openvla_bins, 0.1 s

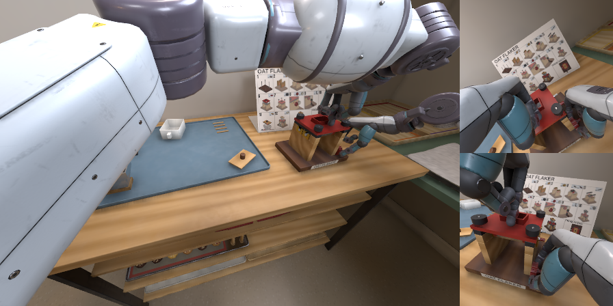R 418 -18 587, -42 76 51, -24 -63 74, 13, tips 22 34 153, 23 81 154, 9 54 86. L 338 -105 512, 1 78 63, 23 61 -76, 0, tips 30 -55 100, 26 -59 153, 8 -54 93. Camera 400, 0 -78 -62

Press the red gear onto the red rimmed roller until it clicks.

128 128 128 128 128 128 23 128 128 128 128 128 128 128 128 128 128 128 128 128 128 128 0 128 128 128 128 128 128 128 128 128
